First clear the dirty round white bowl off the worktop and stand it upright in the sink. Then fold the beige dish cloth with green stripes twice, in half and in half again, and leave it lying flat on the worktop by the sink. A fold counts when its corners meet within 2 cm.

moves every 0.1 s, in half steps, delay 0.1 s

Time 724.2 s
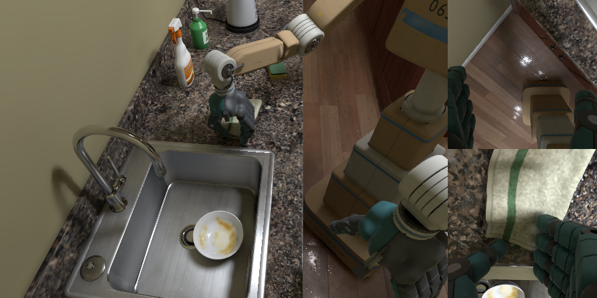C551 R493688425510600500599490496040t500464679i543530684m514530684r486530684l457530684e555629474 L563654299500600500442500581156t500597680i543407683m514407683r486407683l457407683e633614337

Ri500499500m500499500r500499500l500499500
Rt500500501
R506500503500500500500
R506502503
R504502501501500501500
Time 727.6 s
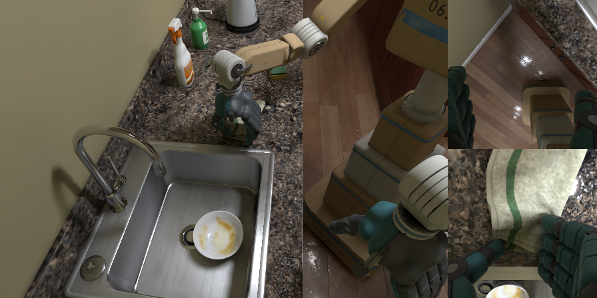C551 R496688425506600500599494489053t500459680i543538683m514538683r486538683l457538683e559633475 L563654299500600500442500581156t500597680i543407683m514407683r486407683l457407683e633614337

R504470501500502500500t500499500
R504472504500504500500i500501500m500501500r500501500l500501500
R506476508499506499500t500499500
R508480515500508497500t500501500i500499500m500499500r500499500l500499500
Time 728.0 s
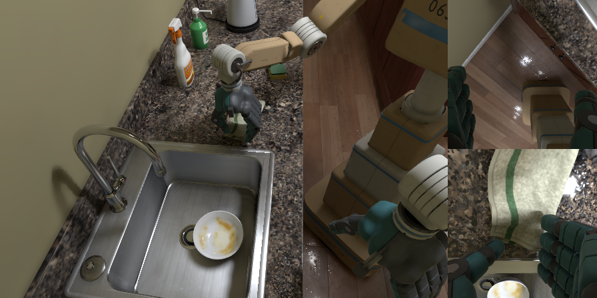C551 R497683425506600500599494487053t500459680i543537683m514537683r486537683l457537683e558633476 L563654299500600500442500581156t500597680i543407683m514407683r486407683l457407683e633614337

R507480522500508497500t500502500
R507480528500508497500t500501500i500499500m500499500r500499500l500499500
R508482535499510499500
R510484539499508499500t500506499i500497500m500497500r500497500l500497500
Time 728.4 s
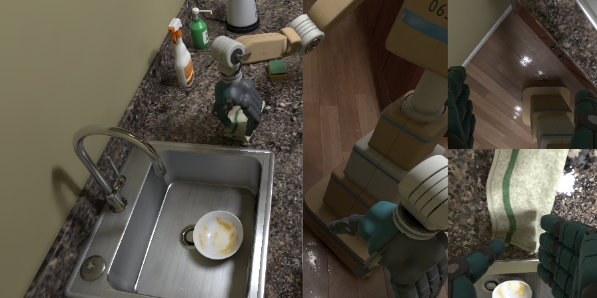C551 R498678430508600499598492480052t500459680i543537683m514537683r486537683l457537683e557633482 L563654299500600500442500581156t500597680i543407683m514407683r486407683l457407683e633614337

R512488541501508499500t500503500
R510490536501506499500t500505500i500495500m500495500r500495500l500495500
R510492531500504497500t500501500i500499500m500499500r500499500l500499500
R508494521500504497500t500506499i500498500m500498500r500498500l500498500
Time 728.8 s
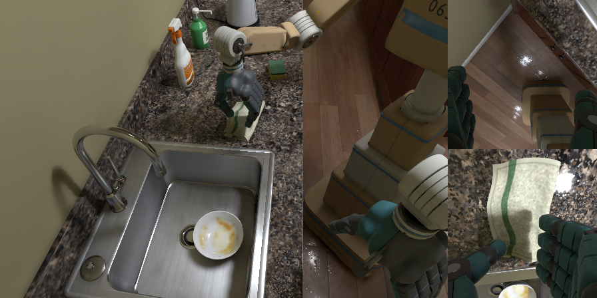C551 R499677438508600498597492475046t500462680i543534683m514534683r486534683l457534683e557633489 L563654299500600500442500581156t500597680i543407683m514407683r486407683l457407683e633614337

R506496514t500502500i500498500m500498500r500498500l500498500
Rt500504500
Rt500499501i500499500m500499500r500499500l500499500
Rt500501500
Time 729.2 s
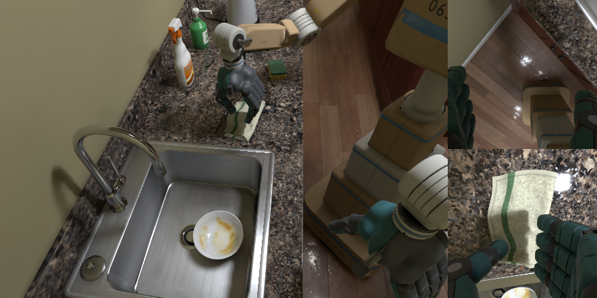C551 R500677441509600498596491474040t500466680i543531683m514531683r486531683l457531683e557633492 L563654299500600500442500581156t500597680i543407683m514407683r486407683l457407683e633614337

Ri500499500m500499500r500499500l500499500
R505496507500502500500t500502500
R508496515500504500500t500500501i500500501m500500501r500500501l500500501
R511498524500508500500t500501500i500499500m500499500r500499500l500499500
R514498532500510500500t500504499i500498499m500498499r500498499l500498499
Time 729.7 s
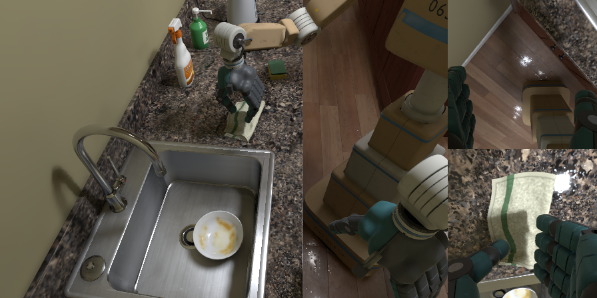C551 R501677442509600498596490472039t500466680i543531683m514531683r486531683l457531683e558633493 L563654299500600500442500581156t500597680i543407683m514407683r486407683l457407683e633614337

R517502540499512499500t500503500i500496500m500496500r500496500l500496500
R519504545499512499500t500503500i500498500m500498500r500498500l500498500
R520506546499514499500t500499500i500501500m500501500r500501500l500501500
R520506546500514497500t500504500i500496500m500496500r500496500l500496500
